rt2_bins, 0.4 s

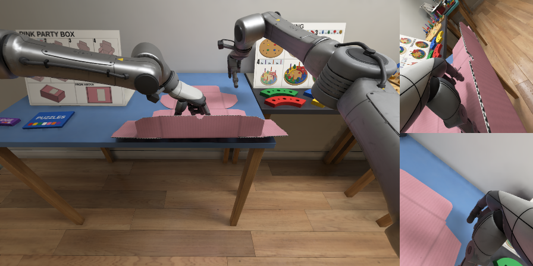R 864 -139 884, -5 0 -100, 100 0 -5, 76, tips 6 -29 124, 17 79 124, 7 47 80, -11 43 71. L 597 24 854, 11 2 -99, -18 98 0, 74, tips 9 10 133, 16 -112 134, 6 -47 80, -11 -44 72. Base. Head 0 41. Camera 140 0 1207, 75 0 -66, 0 -100 0

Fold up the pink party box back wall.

0 128 128 128 128 128 128 69 128 128 128 128 128 128 128 128 128 128 128 128 122 127 116 130 115 128 74 128 128 128 128 128 128 128 128 128 128 128 128 128 128 128 128 128
